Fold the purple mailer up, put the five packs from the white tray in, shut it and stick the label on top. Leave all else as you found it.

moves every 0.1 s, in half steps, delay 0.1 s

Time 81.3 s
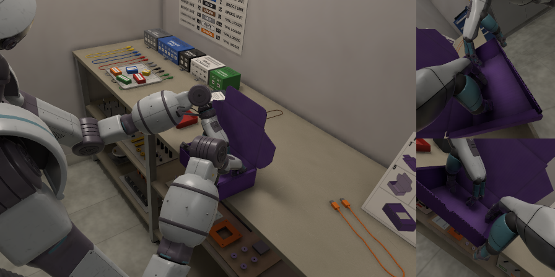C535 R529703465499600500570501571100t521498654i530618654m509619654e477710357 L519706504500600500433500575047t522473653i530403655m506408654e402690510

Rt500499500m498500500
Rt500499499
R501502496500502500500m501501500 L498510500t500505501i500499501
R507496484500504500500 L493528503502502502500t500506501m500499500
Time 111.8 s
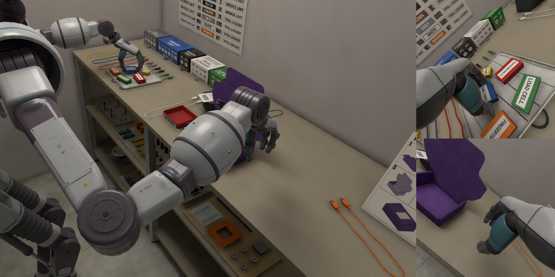C535 R552665469500600500568500574060t522518653i529598655m506598655e461644370 L407703696500600500402500478052t521480653i529407654m506407654e281655639

L503396495500502500500
L509390484498504502500
L525396461498510500500
L541418437498514500500
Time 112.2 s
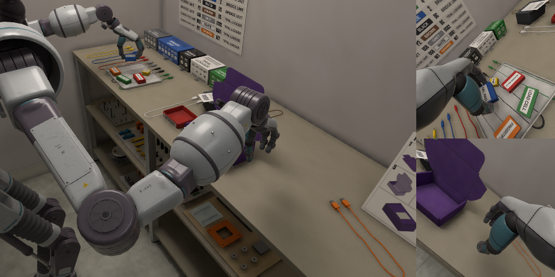C535 R552665469500600500568500574060t522518653i529598655m506598655e461644370 L408682694500600500402500480052t521480653i529408654m506407654e282648643

L555450416500520500500
L563476402500522500500
L567494395498524500500
L567498395498524500500
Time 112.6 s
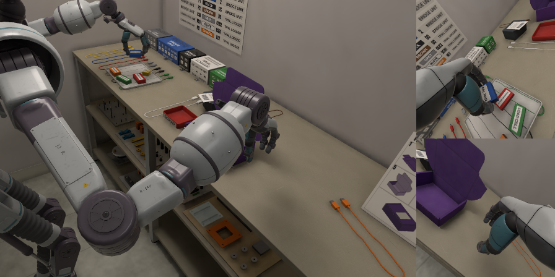C535 R552666469500600500568500574060t522518653i529598655m506598655e461644370 L419673677500600501400500493052t521480653i529408654m506407654e288649645

L568500397498526500500
L565500396500526500500
L567500395500524500500
L567498395498524500500
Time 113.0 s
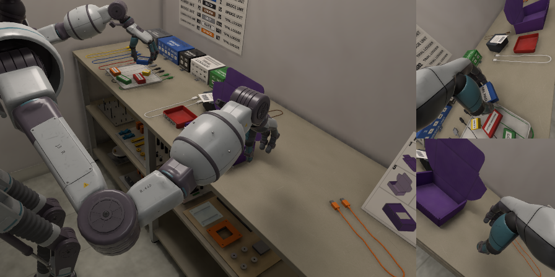C535 R552665469500600500568500574060t522518653i529598655m506598655e461644370 L432673656499600501401499511052t521480653i529408654m506407654e301655645

L567498395498524498500
L565500396498524498500
L565500396500524500500
L567498395500524500500
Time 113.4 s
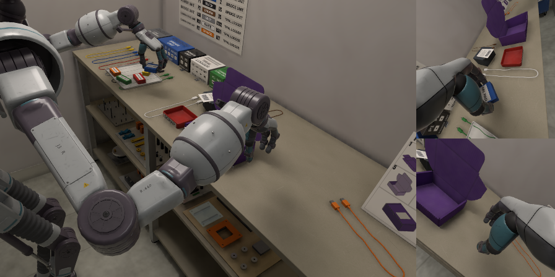C535 R552665469500600500568500574060t522518653i529598655m506598655e461644370 L446673635499600500404499527052t521480653i529408654m506407654e316661644

L567498395500524500500
L565500396498524498500
L565498396498524498500
L565500396500524500500
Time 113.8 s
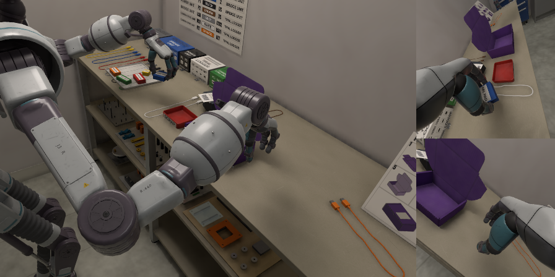C535 R552665469500600500568500574060t522518653i529598655m506598655e461644370 L459673614500600500410500543052t521480653i529408654m506407654e334666641

L567500395500526500500
L567500395500526498500
L565500396500524498500
L565498396500524500500
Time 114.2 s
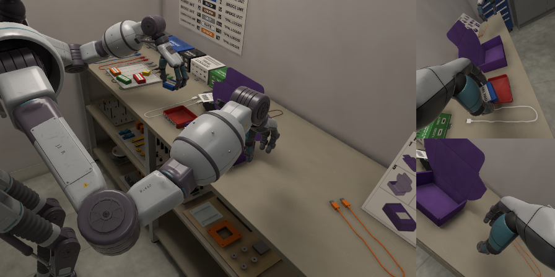C535 R552666469500600500568500574060t522518653i529598655m506598655e461644370 L473673594500600500419499558052t521480653i529408654m506407654e354668635

L565498396500524500500
L567498395500522498500
L568500399500520498500
L567502404498518498500
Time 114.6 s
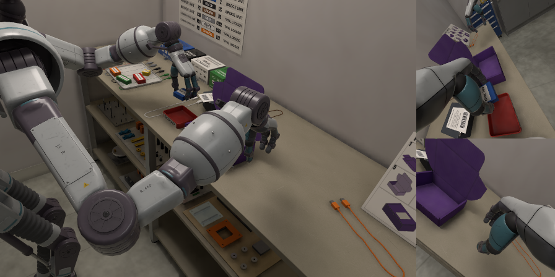C535 R552665469500600500568500574060t522518653i529598655m506598655e461644370 L486673573499600501429499570052t521480653i529408654m506407654e373668627

L568504407498514500500
L568506409500510500500t500482497i500512498m500507499
L568504411500508498500
L569506415500508498500
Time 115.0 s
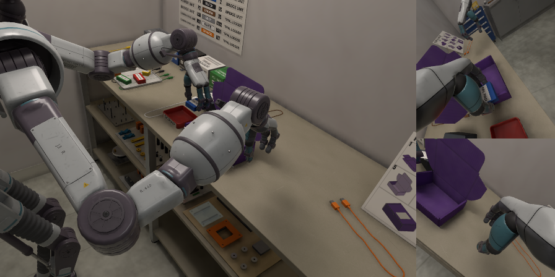C535 R552665469500600500568500574060t522518653i529598655m506598655e461644370 L500674554498600500436499577053t521480653i529408654m506407654e391666615

L570508417500506498500
L570506417502506498500
L569506415500506498500
L568508418
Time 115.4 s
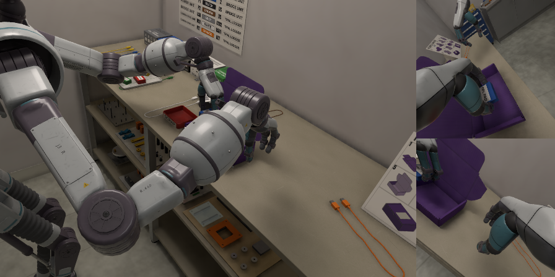C535 R552665469500600500568500574060t522518653i529598655m506598655e461644370 L514676537498600500440499580053t521480653i530408654m506407655e405663603

L563518425500504498500e551472447
L551530439502504498500e539464472
L530530466e520472496
L512526489e501490506
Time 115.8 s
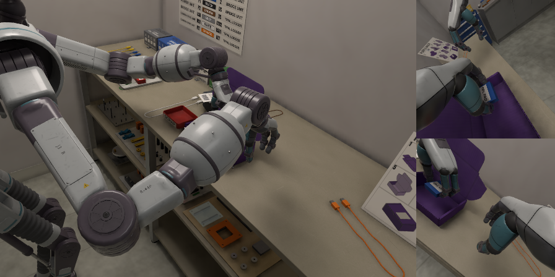C535 R552666469500600500568500574060t522518653i529598655m506598655e461644370 L526680523498600501443498582053t521480653i530408654m506407655e417657592

L500516502e494500509
hold
hold
hold
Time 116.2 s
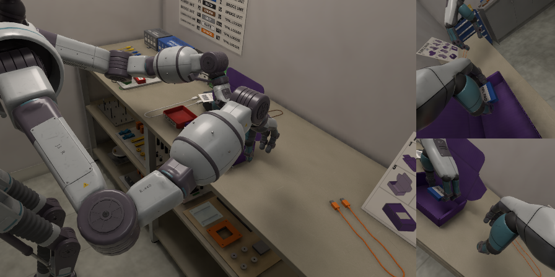C535 R552665469500600500568500574060t522518653i529598655m506598655e461644370 L527683523499600501443499582053t521480653i530408654m506407655e417655592

hold
hold
L496512503e494494513
L493528503e490492524
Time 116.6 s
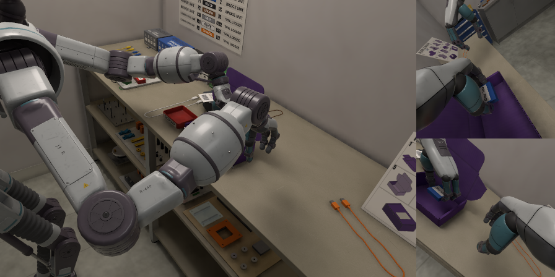C535 R552665469500600500568500574060t522518653i529598655m506598655e461644370 L527683523499600501443499582053t521480653i530408654m506407655e417655592

L493550505e485504519
L496566503e484524503
L498576500e484534493
L500578498e484536489
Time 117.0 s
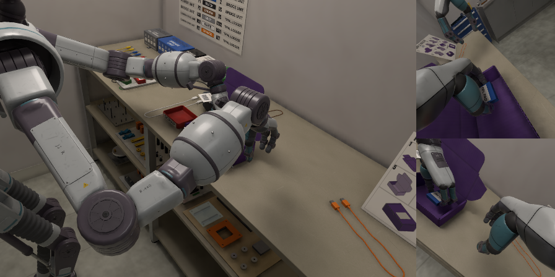C535 R552665469500600500568500574060t522518653i529598655m506598655e461644370 L525693524499600501443499582053t521480653i530408654m506407655e415656595

L500558500e488526492
L500538500e491516496
L500522500
L500514500
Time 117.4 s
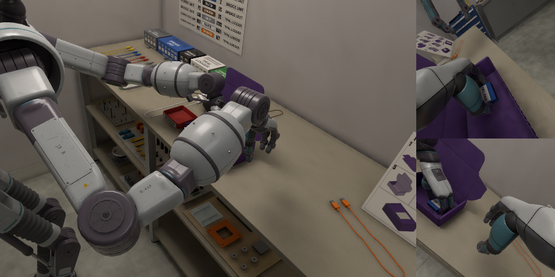C535 R552665469500600500568500574060t522518653i529598655m506598655e461644370 L525704523499600501442499582053t521480653i530408654m506407655e413662593

hold
hold
L500500500
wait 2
Lt500491499i500506499m500504499
Lt500501500i500501500m500501500
Li500499500m500499500
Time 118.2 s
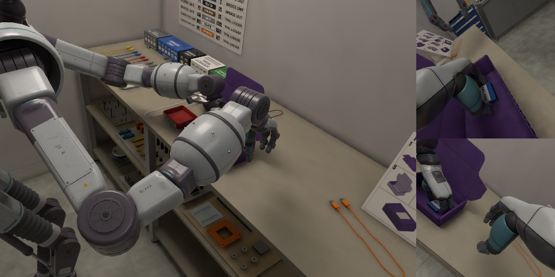C535 R552665469500600500568500574060t522518653i529598655m506598655e461644370 L525706523499600501442499582053t520481653i530408654m506407655e413662593

hold
Lt500499500i500498500m500498500
Lt500501500m500498500
Lt500504500i500494500m500494500
Lt501506500i500493500m500490499
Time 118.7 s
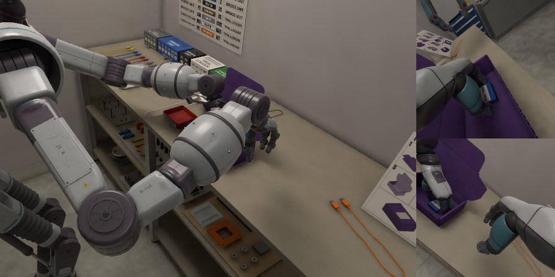C535 R552665469500600500568500574060t522518653i529598655m506598655e461644370 L525706523499600501442499582057t520483653i530405654m506405655e413662593

Lt501504500m500490499
Lt501501500i500497500
Lt500499500m500499500
Li500499500
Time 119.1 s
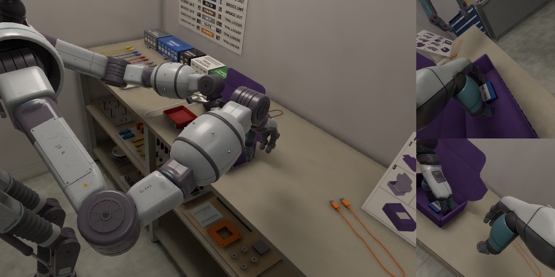C535 R552665469500600500568500574060t522518653i529598655m506598655e461644370 L525706523499600501442499582070t521488653i530399654m506395654e413662593

L500496500m500502500
L500486500m500502500
L500460500
L500426500
L497400505
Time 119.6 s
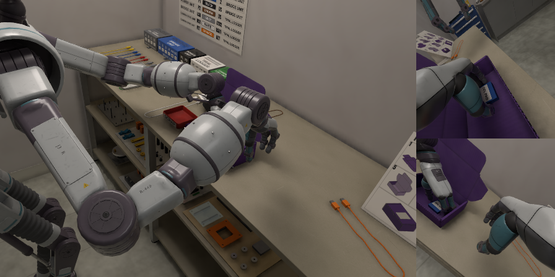C535 R552666469500600500568500574060t522518653i529598655m506598655e461644370 L525703523500600501443499582069t521487653i530398654m506397654e413661594

L492388510
L474404532500498500500e492462544
L450434559498496500500e464480568
L431464587498492500500
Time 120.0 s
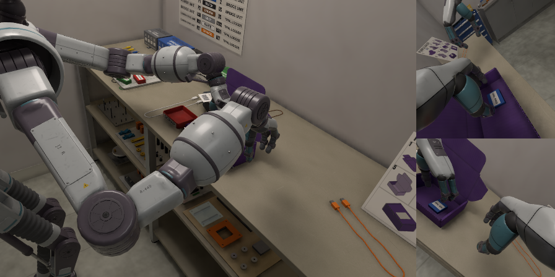C535 R552665469500600500568500574060t522518653i529598655m506598655e461644370 L523682526500600501442499582069t521487653i530398654m506397654e414653599

L421480597498492502500
L419486597500494502500
L421488595500494502500
L421490595500494502500
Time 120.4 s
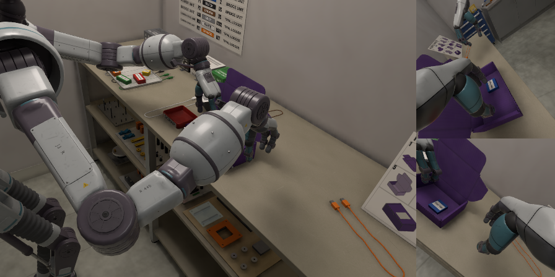C535 R552665470500600500568500574060t522518653i529598655m506598655e461644370 L509676543501600500438500579069t521487653i530398654m506397654e400655615

L421490595498494502500
L421492597e411496566
L421496597
L421498599
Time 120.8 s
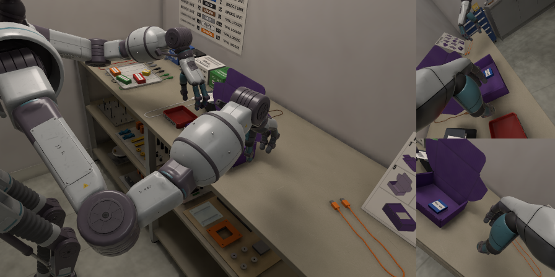C535 R552665469500600500568500574060t522518653i529598655m506598655e461644370 L493674562501600500435501576069t521487653i530398654m506397654e383656629

L421500597
L421500597
L421504597500502502500
L421504599
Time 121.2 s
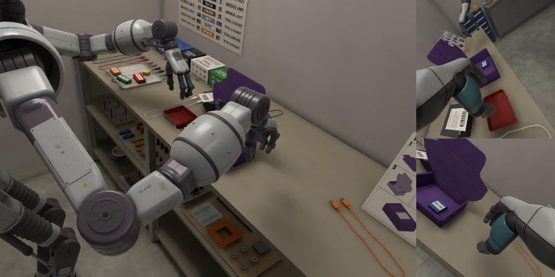C535 R552666469500600500568500574060t522518653i529598655m506598655e461644370 L477673581501600500435501576069t521487653i530398654m506397654e363655639

L421504599501504504500
L421502597e407478534
L421502597500504502500
L419502599
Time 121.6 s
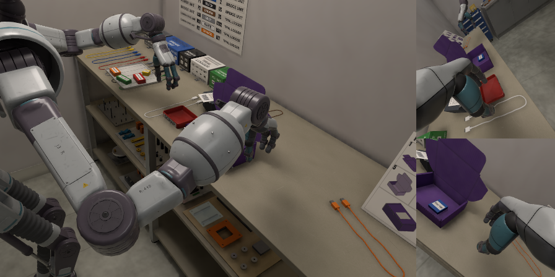C535 R552665469500600500568500574060t522518653i529598655m506598655e461644370 L461673600500600500437500578069t521487653i530398654m506397654e344653646

L419502599500502502500
L421502597500502502500
L423504596500504502500
L423502596e420468509
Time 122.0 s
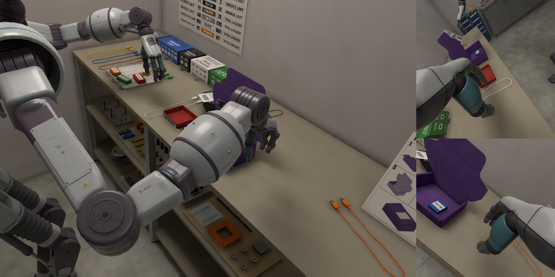C535 R552665469500600500568499574060t522518653i529598655m506598655e461644370 L445673619501600500438500579069t521487653i530398654m506397654e325649650

L421502597500504502500e422466509
L421500597e426466506
L421504595500502502500e433470503
L423500596502502500500
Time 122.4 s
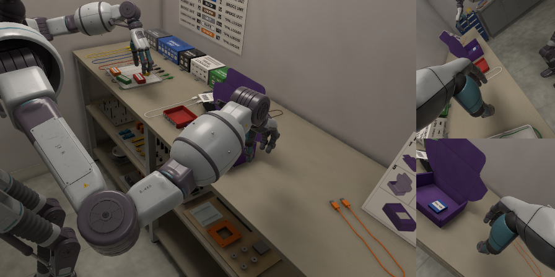C535 R552666469500600500568500574060t522518653i529598655m506598655e461644370 L429673638501600500440500580069t521487653i530398654m506397654e309643652

L423502596502504500500
L421502595504504499500
L421500595504502497500
L421500595506502497500e444464495
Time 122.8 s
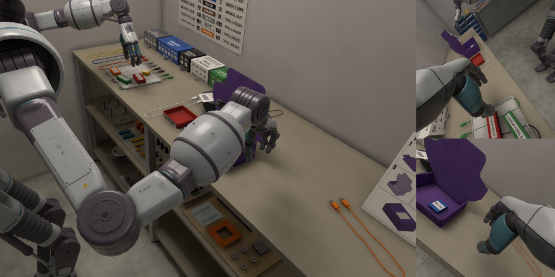C535 R552665469500600500568500574060t522518653i529598655m506598655e461644370 L413673657502600501442500582069t521487653i530398654m506397654e296637651

L421502595506502497500e452466495
L423504594506504497500e456468494
L424516592507504495500
L430536581508502490500
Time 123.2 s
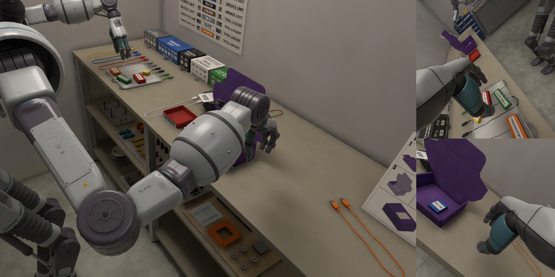C535 R552665469500600500568500574060t522518653i529598655m506598655e461644370 L397673676505600504444500583069t521487653i530398654m506397654e285630650

L443564564513502485500
L459580541513500485500
L478578521514500487500
L491556506510500490500
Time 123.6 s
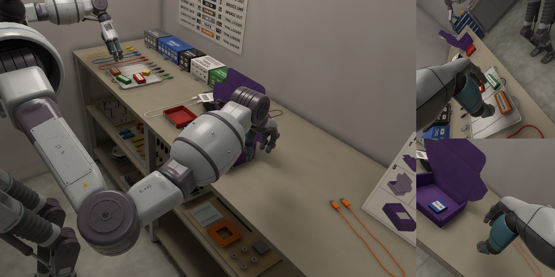C535 R552665469500600500568500574060t522518653i529598655m506598655e461644370 L386684690514598511445499583069t521487653i530398654m506397654e276627647

hold
L500506500
hold
hold
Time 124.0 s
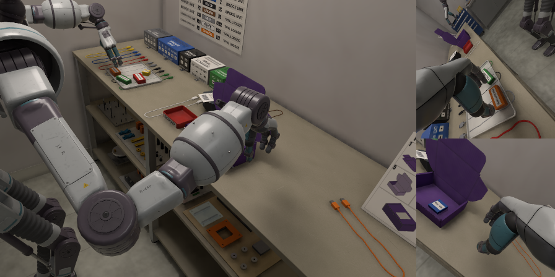C535 R552665469500600500568500574060t522518653i529598655m506598655e461644370 L385691691519597515445498583069t521487653i530398654m506397654e273627646

hold
hold
L498508502497500505500t500503500i500496500m500497500
L499518504492502512500t500505500i500494500m500495500
L497536507485502519500
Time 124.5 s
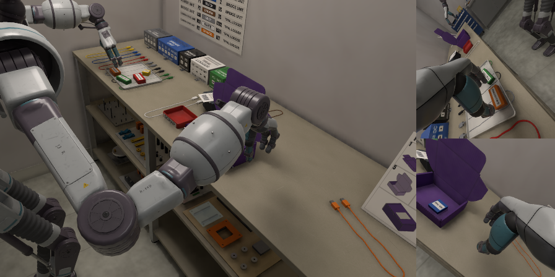C535 R552665469500600500568500574060t522518653i529598655m506598655e461644370 L385692691518597515445498583069t521487653i530397654m506397654e273627646

L498548509482502524500
L499552506484502521500e557540509
L501544504489502516500
L500530502494500511500
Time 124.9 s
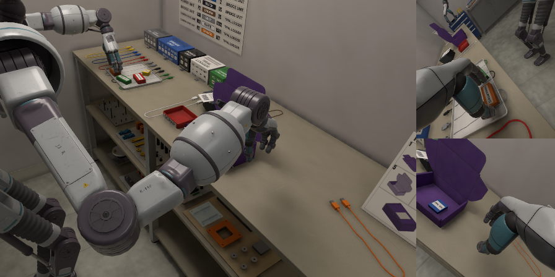C535 R552666469500600500568500574060t522518653i529598655m506598655e461644370 L383700692505600503446500584078t521491653i530392654m506392654e284636648

L500520500497500507500
L500510500
L500504500
hold
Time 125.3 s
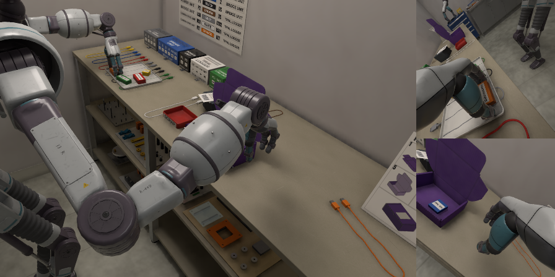C535 R552665469500600500568500574060t522518653i529598655m506598655e461644370 L383705692500600500447500585079t521491653i530392654m506392654e288639648

hold
Lt500496500i500504500m500503500
Lt500494500i500506500m500505500
hold
Lt500495500i500506500m500505500
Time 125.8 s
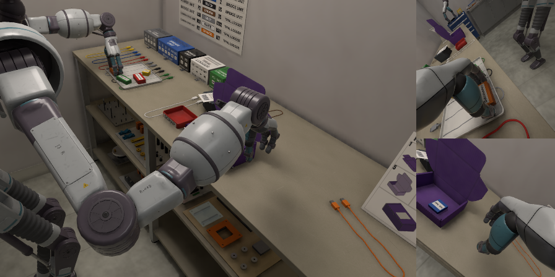C535 R552666469500600500568500574060t522518653i529598655m506598655e461644370 L383705692501600500447500585071t521487653i530396654m506395654e288639648

Lt500501500i500501500m500505500
Lt500497500i500503500m500501500
Lt501489500i500506500m500502500
Lt501481499i500510500m500503500
Lt501481498i500511499m500504499
Lt501481498i500512499m500506499
Li500513499m500507499
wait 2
L500488500
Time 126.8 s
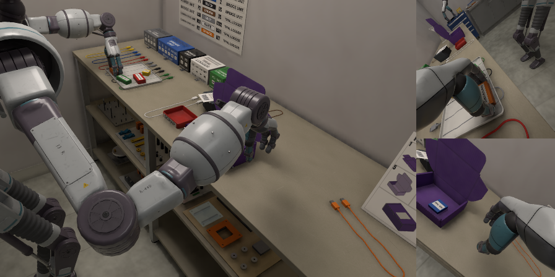C535 R552665469500600500568500574060t522518653i529598655m506598655e461644370 L383705692500600500447500585067t521485653i530398655m506398654e288639648

L500468500
L500434500
L502408498
L506390491
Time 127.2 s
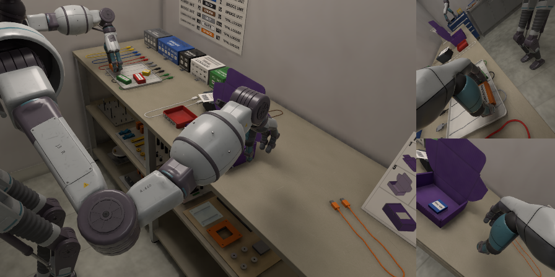C535 R552665469500600500568500574060t522518653i529598655m506598655e461644370 L383696692500600500447500585067t521485653i530398655m506398654e287637649

L517390480e498466509
L538408456498498500500
L556432434498496500500
L571464415
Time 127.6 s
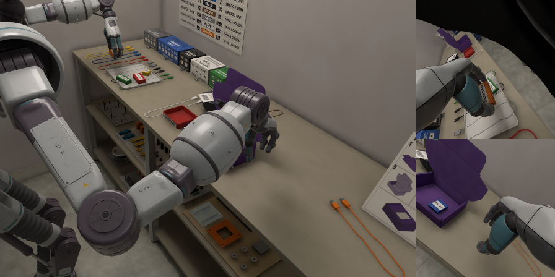C535 R552665469500600500568500574060t522518653i529598655m506598655e461644370 L388676686500600500446500584067t521485653i530398655m506398654e286630650

L576484408500496500500
L579498403e531520504
L579500405498496498500e533520504
L579500405e542524504
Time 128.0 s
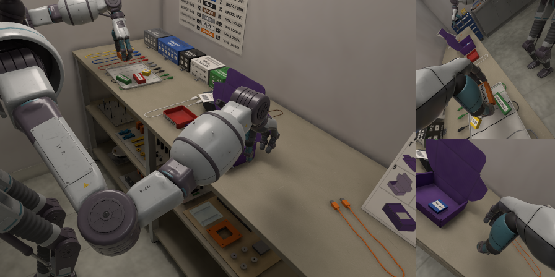C535 R552665469500600500568500574060t522518653i529598655m506598655e461644370 L403673668499600501444498583067t521485653i530398655m506398654e291633651

L579500405498496498500e547528503
L579500403e553530502
L579500403500496498500e557530501
L579500403e561532500
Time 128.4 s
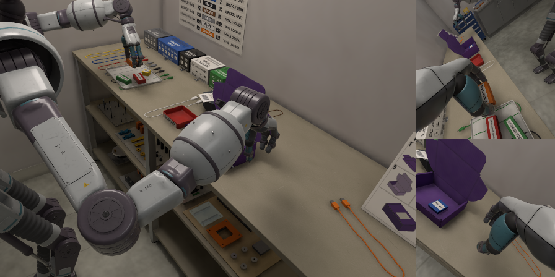C535 R552665469500600500568500574060t522518653i529598655m506598655e461644370 L419673649499600500442499582067t521485653i530398655m506398654e300638652

L579500405500496498500e567534497
L579500405e573530496
L579498405500496498500e576526493
L577502404e580526491
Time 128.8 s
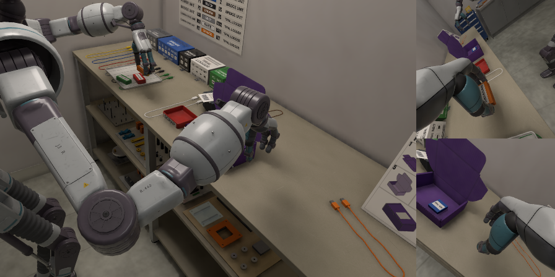C535 R552665469500600500568500574060t522518653i529598655m506598655e461644370 L436673630499600501440499580067t521485653i530398655m506398654e314644652

L577498406500498498500e583526488
L577500406498498498500e585526486
L579498403498496498500e588524483
L579500403500496498500e590522481
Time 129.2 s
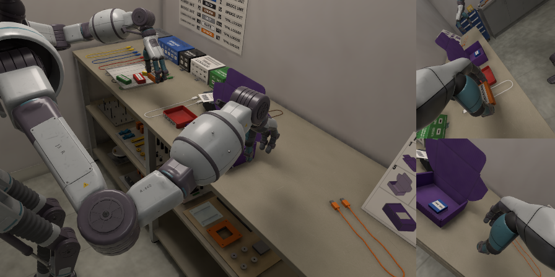C535 R552666469500600500568500574060t522518653i529598655m506598655e461644370 L451673611499600500439499579067t521485653i530398655m506398654e331650650

L579500403500496498500e593518476
L577498406
L577498406500496498500
L577500406
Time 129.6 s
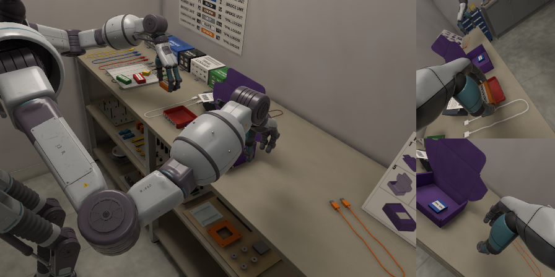C535 R552665469500600500568500574060t522518653i529598655m506598655e461644370 L468673592499600500437499577067t521485653i530398655m506398654e350653645

L579502405
L579498405500498498500
L577500406
L573502406
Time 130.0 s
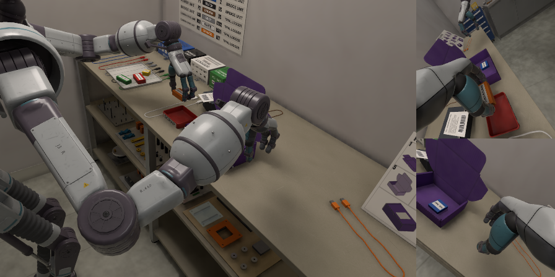C535 R552665469500600500568500574060t522518653i529598655m506598655e461644370 L484673573499600500435499576067t521485653i530398655m506398654e370655637

L572504411e584496449
L571506413500502498500
L569508413500506498500
L569508413500506498500
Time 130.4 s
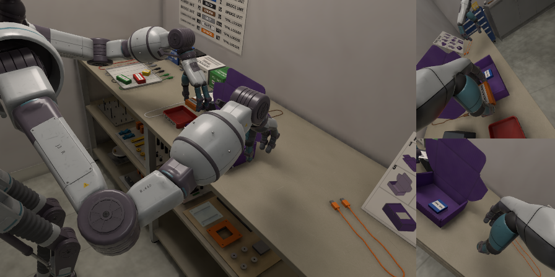C535 R552665469500600500568500574060t522518653i529598655m506598655e461644370 L498674555499600500436499577067t521485653i530398655m506398654e388655626

L567506416502506498500
L567508416502506498500
L567510416500506498500
L567512416500506498500e564486431
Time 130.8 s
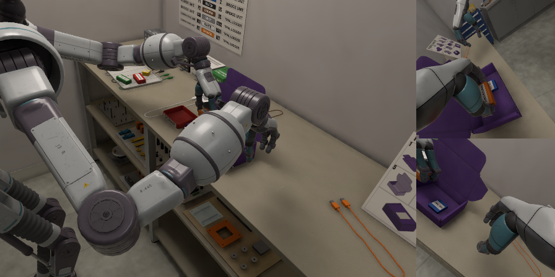C535 R552665469500600500568500574060t522518653i529598655m506598655e461644370 L512676538499600500439499580067t521485653i530398655m506398654e403654613

L562516423500506498500
L543528447
L521540473500502498500
L507530495
